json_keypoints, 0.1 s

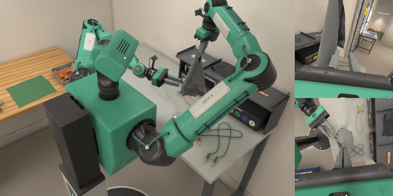R 541 -22 1315, -2 16 -99, 100 -2 -3, 2. L 468 40 1138, 44 -90 -7, -90 -44 1, 27. Base. Camera -308 -653 1891, 49 59 -64, 77 -64 0
{"right": {"points": [543.9, -40.6, 1433.6, 530.4, -21.3, 1315.5, 552.1, -21.7, 1314.9]}, "left": {"points": [416.1, 147.2, 1145.8, 447.3, 29.2, 1138.1, 489.5, 49.8, 1137.5]}, "base": [0.0, 0.0, 0.000]}

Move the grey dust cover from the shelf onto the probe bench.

{"right": {"points": [543.5, -40.5, 1433.8, 530.9, -20.9, 1315.6, 550.9, -21.4, 1315.1]}, "left": {"points": [414.9, 141.6, 1145.0, 448.0, 24.1, 1137.3, 489.9, 45.4, 1136.8]}, "base": [0.1, -0.2, 0.000]}
